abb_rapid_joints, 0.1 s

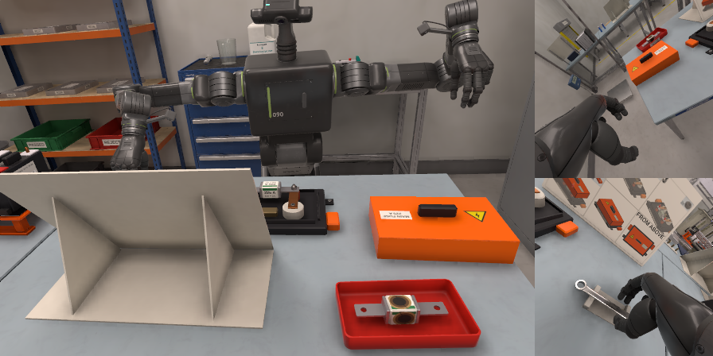R joints 134 93 -116 122 -109 68 -142, 436 -416 41, 0 0 -100, 99 -10 0, 28, tips 15 25 124, 24 68 125, 6 68 125, -10 40 66, -22 39 59. L joints 128 100 -74 121 95 -96 22, 334 442 193, 0 0 -100, -100 0 0, 58, tips 15 -10 124, 24 -83 125, 7 -83 125, -10 -41 66, -21 -39 59. Torso joints 180. Base. Camera 1243 -34 467, -89 -5 -46, -1 100 -8
T_ROB_R: MoveAbsJ [133.6,93.4,-115.7,122.3,-109.1,68.0,-141.8], vmax, fine, tool0;
T_ROB_R: g_MoveTo 28.1;
T_ROB_R: Set_thumb [14.7,25.2,123.6];
T_ROB_R: Set_index [24.0,68.2,125.2];
T_ROB_R: Set_middle [6.2,68.4,124.8];
T_ROB_R: Set_ring [-10.0,40.0,65.8];
T_ROB_R: Set_little [-21.5,39.3,59.1];
T_ROB_L: MoveAbsJ [128.4,100.0,-73.8,121.1,95.5,-96.2,21.8], vmax, fine, tool0;
T_ROB_L: g_MoveTo 58.5;
T_ROB_L: Set_thumb [15.4,-9.7,124.3];
T_ROB_L: Set_index [24.2,-83.4,125.4];
T_ROB_L: Set_middle [6.8,-82.9,125.0];
T_ROB_L: Set_ring [-10.2,-40.6,66.3];
T_ROB_L: Set_little [-21.2,-39.5,59.1];
Set_torso [180.4];
Set_base [0.0,0.0,0.0];

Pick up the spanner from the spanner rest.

T_ROB_R: MoveAbsJ [134.1,93.7,-114.7,121.4,-107.7,69.0,-143.5], vmax, fine, tool0;
T_ROB_R: g_MoveTo 28.0;
T_ROB_R: Set_thumb [14.8,25.0,123.6];
T_ROB_R: Set_index [23.8,67.5,125.2];
T_ROB_R: Set_middle [6.2,68.5,124.8];
T_ROB_R: Set_ring [-10.0,40.4,65.4];
T_ROB_R: Set_little [-21.5,38.9,59.5];
T_ROB_L: g_MoveTo 58.9;
T_ROB_L: Set_thumb [15.5,-9.5,124.3];
T_ROB_L: Set_index [24.3,-83.9,125.4];
T_ROB_L: Set_ring [-10.3,-40.6,66.4];
T_ROB_L: Set_little [-20.9,-39.5,59.1];
